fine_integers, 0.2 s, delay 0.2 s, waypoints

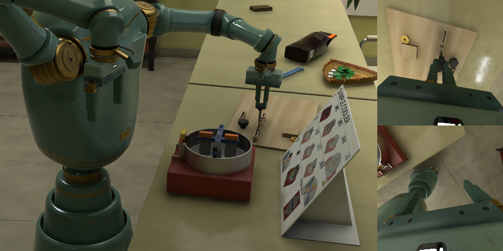R 279 -338 310, 0 0 -100, 0 -100 0, 110. L 480 323 111, 0 0 -100, -99 -14 0, 12. Base. Camera 958 -1521 897, -33 84 -42, 92 39 5
27942,-33768,30976,-31406,-17,20,11000,47985,32332,11138,23695,-20621,90,1183,0,0,0

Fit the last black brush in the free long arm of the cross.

27958,-33774,30968,-31406,-16,16,11000,47950,32331,11753,23716,-20633,-52,0,19,-30,-8
